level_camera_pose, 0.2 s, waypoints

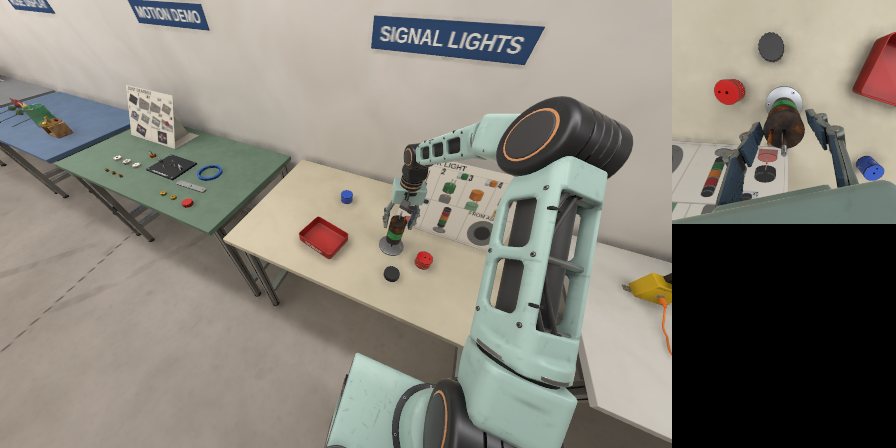R 228 619 539, 0 100 0, -99 0 10, 76. Base. Camera 762, 0 76 65, 100 0 0
R557655385500600500401500510076 B500500500

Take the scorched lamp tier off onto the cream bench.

R557655385500600500401500510036
